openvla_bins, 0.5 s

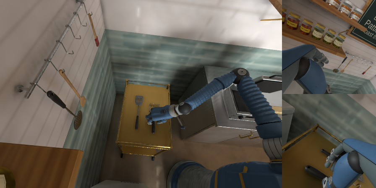R 114 231 1088, -13 47 87, -99 -12 -8, 37, tips 27 43 198, 42 106 200, 11 107 200, -19 64 106. L 157 335 116, -8 -47 88, 100 -5 7, 154, tips 26 17 196, 37 -167 199, 7 -168 200, -22 -169 194. Camera 1974, 8 -50 -86

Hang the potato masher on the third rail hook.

125 142 150 125 133 125 62 128 128 128 128 128 128 128 128 128 128 128 128 129 128 128 128 128 128 255 128 128 128 128 128 128 128 128 128 128 128 128
